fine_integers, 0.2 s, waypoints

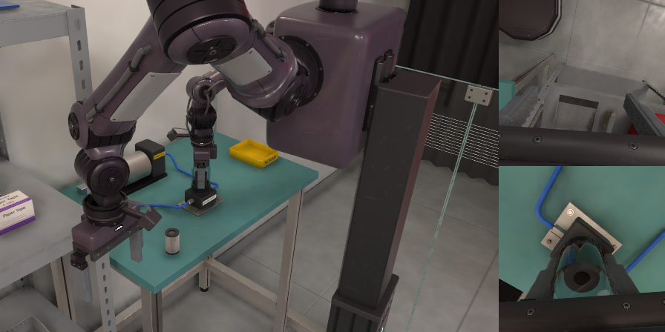R 467 -156 89, 0 0 -100, 58 -81 0, 56. L 239 440 257, 0 0 -100, 0 100 0, 110. Base. Camera -259 899 831, 41 -78 -47, -87 -50 6
46671,-15559,8933,-29919,-9580,-32,5619,23934,44003,25695,4,-31395,34,11000,0,0,0

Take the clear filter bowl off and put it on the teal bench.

46637,-15599,9071,-26741,-16481,-9,4579,23928,43997,25709,3,-31402,12,11000,-2,-1,1
